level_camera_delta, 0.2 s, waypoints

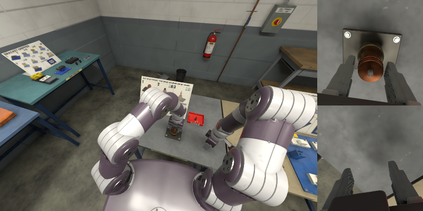R 316 670 250, 0 100 1, 72 -1 69, 59. L 115 692 368, 0 100 0, 93 0 -37, 49. Base. Camera 773, 0 76 65, 100 0 0

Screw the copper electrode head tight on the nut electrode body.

R500500500 L500500500500447500500 B500500500
